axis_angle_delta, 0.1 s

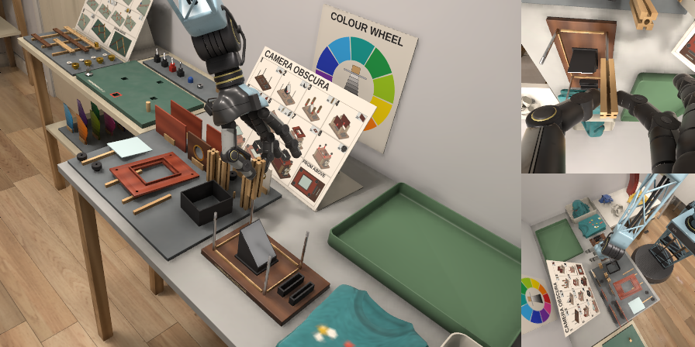R 673 -217 192, 1 -50 -87, 100 -2 2, 14, tips 0 -20 175, 30 95 176, 0 18 177, -30 95 176. Camera 55 -749 768, 62 52 -59, 69 -72 10

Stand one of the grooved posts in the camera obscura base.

position: 0.1 0.1 -0.5; rotation: 0.45 0.87 0.20 0.2; gripper: 0.0; thumb: 0.0 2.7 -1.2; index: 0.0 0.0 0.0; middle: 0.0 -4.0 -2.3; ring: 0.0 0.0 0.0
